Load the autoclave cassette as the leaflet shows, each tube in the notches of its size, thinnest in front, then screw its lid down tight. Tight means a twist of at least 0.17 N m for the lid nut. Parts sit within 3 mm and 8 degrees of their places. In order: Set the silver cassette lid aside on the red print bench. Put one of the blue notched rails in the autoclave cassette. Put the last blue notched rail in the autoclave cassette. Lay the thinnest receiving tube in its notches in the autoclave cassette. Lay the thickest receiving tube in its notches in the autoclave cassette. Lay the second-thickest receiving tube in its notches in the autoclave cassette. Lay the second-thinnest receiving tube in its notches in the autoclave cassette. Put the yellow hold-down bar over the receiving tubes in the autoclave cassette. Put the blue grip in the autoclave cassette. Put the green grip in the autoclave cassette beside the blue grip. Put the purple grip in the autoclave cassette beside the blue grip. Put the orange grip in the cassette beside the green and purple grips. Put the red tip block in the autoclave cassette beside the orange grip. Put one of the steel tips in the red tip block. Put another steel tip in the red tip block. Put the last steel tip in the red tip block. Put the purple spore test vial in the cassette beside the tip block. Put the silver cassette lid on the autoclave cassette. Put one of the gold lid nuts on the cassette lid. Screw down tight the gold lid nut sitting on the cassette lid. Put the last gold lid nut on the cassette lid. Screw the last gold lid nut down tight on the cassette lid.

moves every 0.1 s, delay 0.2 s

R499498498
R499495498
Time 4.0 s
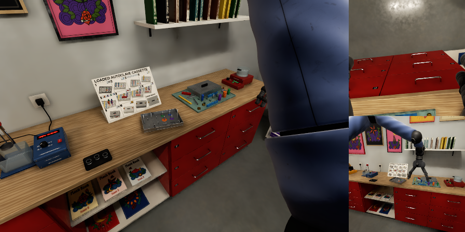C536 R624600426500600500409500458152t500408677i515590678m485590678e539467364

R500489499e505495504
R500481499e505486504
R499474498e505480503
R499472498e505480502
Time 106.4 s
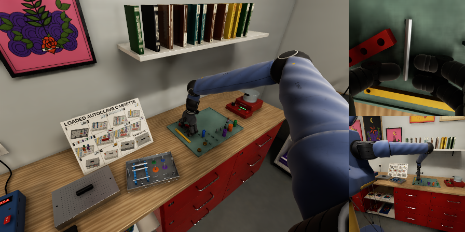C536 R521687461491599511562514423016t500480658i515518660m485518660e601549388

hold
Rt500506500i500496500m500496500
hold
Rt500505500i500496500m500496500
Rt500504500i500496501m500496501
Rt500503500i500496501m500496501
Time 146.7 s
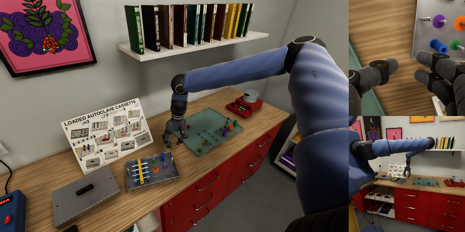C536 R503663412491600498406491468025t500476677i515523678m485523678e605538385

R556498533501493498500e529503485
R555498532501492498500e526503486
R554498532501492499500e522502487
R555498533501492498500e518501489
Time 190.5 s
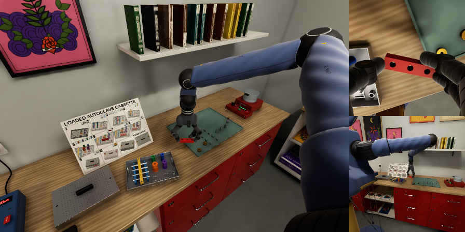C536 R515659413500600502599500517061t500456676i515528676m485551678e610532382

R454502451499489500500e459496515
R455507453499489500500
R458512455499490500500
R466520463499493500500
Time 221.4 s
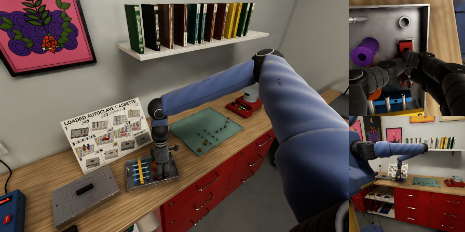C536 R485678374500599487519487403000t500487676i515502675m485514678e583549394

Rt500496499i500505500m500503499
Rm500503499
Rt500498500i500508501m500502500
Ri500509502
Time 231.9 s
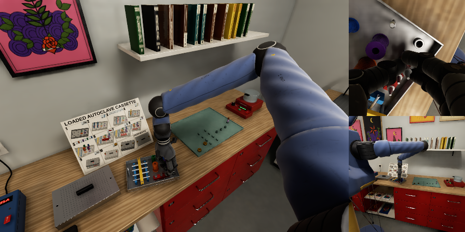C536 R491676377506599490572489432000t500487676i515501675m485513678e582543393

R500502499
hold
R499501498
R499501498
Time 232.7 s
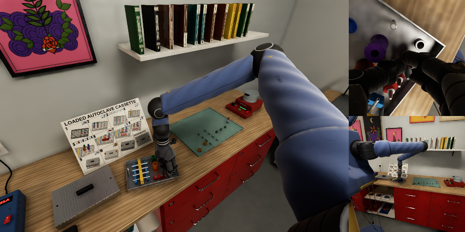C536 R491678377507599489572488432000t500487676i515501675m485513678e581545394

hold
hold
hold
hold
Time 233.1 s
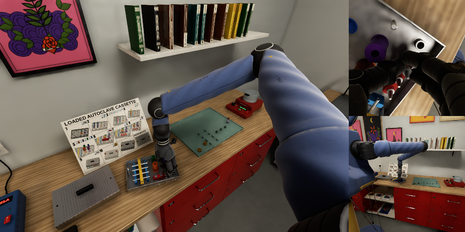C536 R491678377507599489572488432000t500487676i515501675m485513678e581545394

hold
R500499498501500500500
R500499497503500501500
R500499497504500501500
R500499497503500500500
R500499497502500500500
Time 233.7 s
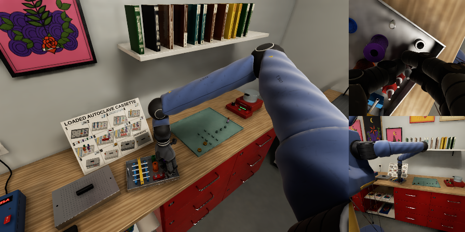C536 R491678377506599491572490432000t500487676i515501675m485513678e582545394

R500500498
R500501498
R500502498
hold
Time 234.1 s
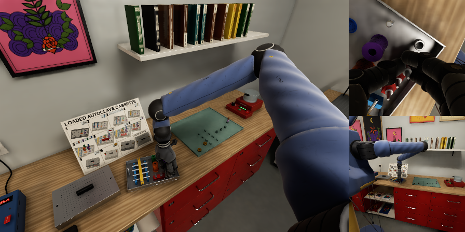C536 R491678377506600494572492431000t500487676i515501675m485513678e582545394

R499501499
hold
hold
hold
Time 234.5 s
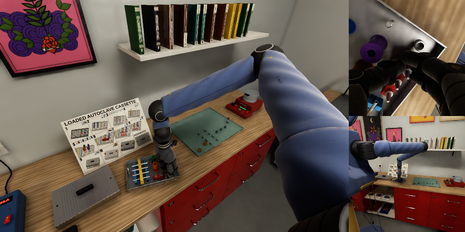C536 R491680376506600494572492431000t500487676i515501675m485513678e582546394

Rt500505498i500499500m500492497
Rt500501500i500499500m500499500
Rt500498500i500502500m500501500
Rt500497500i500503500m500502500
Rt500496500i500505500m500503499
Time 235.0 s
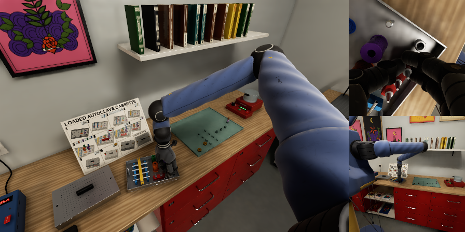C536 R491679377506600494572492431000t500487676i515501675m485514679e582546394

Rt500495500i500510501m500504499
Rt500495500i500511502
Rt500498500i500510502m500501500
Ri500506502m500499500
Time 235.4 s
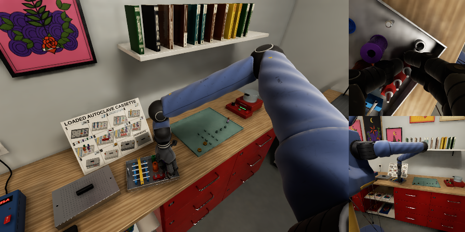C536 R491680376506600494572492432007t500482676i515507675m485518678e582546394

R500498499i500504501
R500493499i500502501
R500484499
R501474500
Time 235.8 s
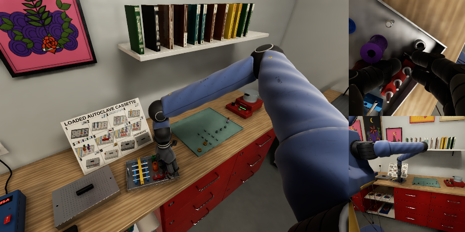C536 R491680376506600494572492432015t500480676i515516677m485518678e582546394

R504465503e512479495
R511462512t500499500i500502500m500502500
R523467524
R535478534
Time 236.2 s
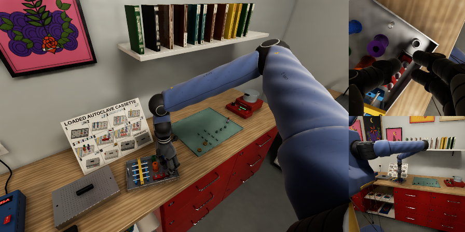C536 R492670377505600494572492431015t500480676i515517678m485518678e585540392

R542487541e542495484
R546494544e540499484
R546496545e539501484
R546497544e535502485
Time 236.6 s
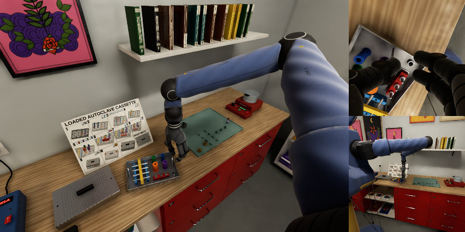C536 R505661391505600494572492432018t500479676i515519678m485520678e600535387

R545498544502501500500e529503486
R545498544
R546498544
R548499545
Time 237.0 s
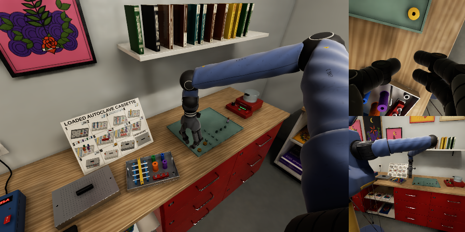C536 R524660410505600494572492431018t500479676i515519678m485520678e615535380

R548500546e515505492
R547500545e509503495
R546498546502501499500e507502496
R546497546e503500498
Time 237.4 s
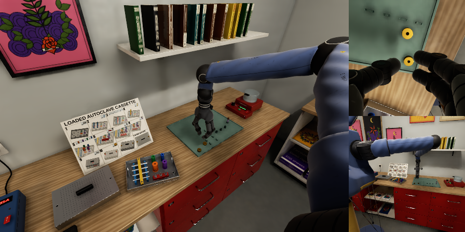C536 R544660429504600494572493431018t500479676i515519678m485520678e623537376

R546497546
R545498546
R546499547502500500500
R545499546
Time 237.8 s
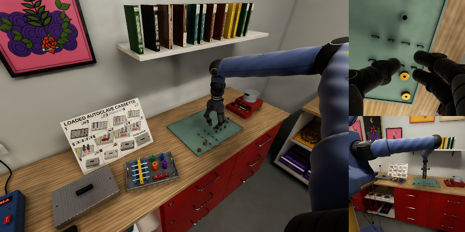C536 R563660449504600494571493430018t500479676i515519678m485520678e625537374

R544498545e480505513
R540500542e474506516
R536502539502501499500e470509518
R529505533
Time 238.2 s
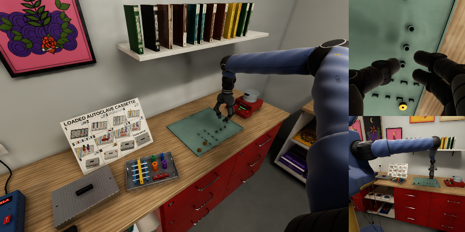C536 R583660469503600495571494430018t500479676i515519678m485520678e621539377

R522508525
R514510516
R506510507
R501506501
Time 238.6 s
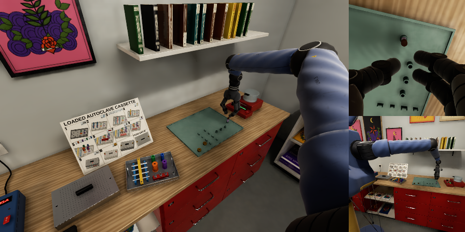C536 R596663483503600495571495429018t500479676i515519678m485520678e611542382

R499502498
R499499498
hold
hold
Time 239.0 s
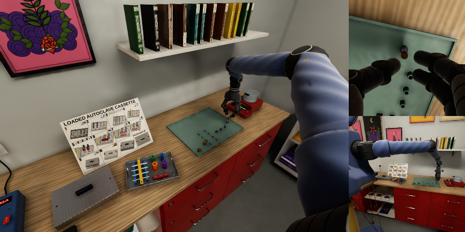C536 R598666485503600496571495429018t500479676i515519678m485520678e609545384

hold
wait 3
R498506497
R497514496
R498518497
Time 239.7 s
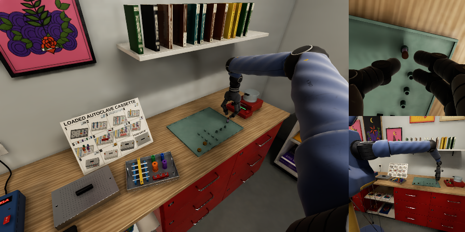C536 R598666486504600496571495429018t500479676i515519678m485520678e609545384

R498515498
R499511497e492520504
R499506497e494518503
R500503497e493514503
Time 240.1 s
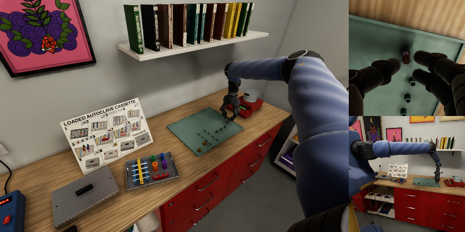C536 R597674485504600496571494429018t500479676i515519678m485520678e608548384

hold
hold
Rt500504500i500496500m500496500
Rt500505500m500495500
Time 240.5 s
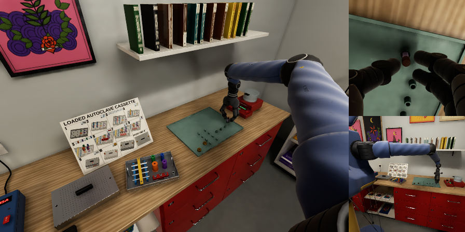C536 R597675485504600496571495429018t500479676i515519678m485520678e609551384

Rt500505500i500495500m500495500
Rt500505500i500495500m500495500
Rt500505500i500495500m500495500
Rt500502500i500499500m500495500
